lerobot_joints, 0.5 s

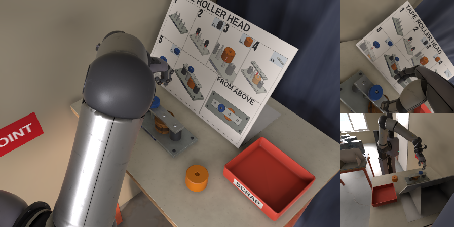R joints 155 12 22 104 -69 -49 91, 535 -136 145, 0 0 -100, 83 -56 0, 54, tips 13 6 105, 20 73 105, 5 73 105, -8 34 56. Torso joints 665. Base. Camera -60 -356 747, 64 19 -75, 28 -96 0
{"j1.pos": 154.6, "j2.pos": 12.2, "j3.pos": 21.9, "j4.pos": 104.1, "j5.pos": -68.7, "j6.pos": -48.6, "j7.pos": 90.5, "grip.pos": 67, "thumb_x.pos": 12.9, "thumb_y.pos": 6.2, "thumb_z.pos": 104.6, "index_x.pos": 19.8, "index_y.pos": 72.7, "index_z.pos": 105.4, "middle_x.pos": 5.2, "middle_y.pos": 73.0, "middle_z.pos": 105.1, "ring_x.pos": -8.5, "ring_y.pos": 33.8, "ring_z.pos": 55.6, "t1.pos": 665.0, "forward.pos": 0.0, "left.pos": 0.0, "turn_left.pos": 0.0}

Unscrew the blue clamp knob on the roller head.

{"j1.pos": 146.2, "j2.pos": 2.1, "j3.pos": 19.4, "j4.pos": 100.7, "j5.pos": -65.7, "j6.pos": -50.5, "j7.pos": 109.2, "grip.pos": 68, "thumb_x.pos": 13.0, "thumb_y.pos": 5.5, "thumb_z.pos": 104.6, "index_x.pos": 19.8, "index_y.pos": 73.0, "index_z.pos": 105.4, "middle_x.pos": 5.2, "middle_y.pos": 73.4, "middle_z.pos": 105.1, "ring_x.pos": -8.0, "ring_y.pos": 33.8, "ring_z.pos": 55.5, "t1.pos": 664.7, "forward.pos": -0.2, "left.pos": -0.1, "turn_left.pos": 0.0}
